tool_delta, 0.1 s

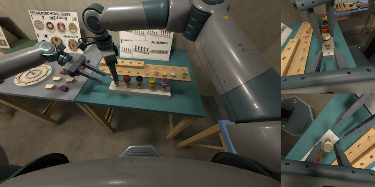R -144 363 387, 1 100 0, -45 0 89, 50. L -219 378 395, 84 53 -11, -13 0 -99, 42. Base. Camera 470, 0 80 59, 100 0 0

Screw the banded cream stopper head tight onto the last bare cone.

R500500501500500418500 L500500500500500500500 B500500500
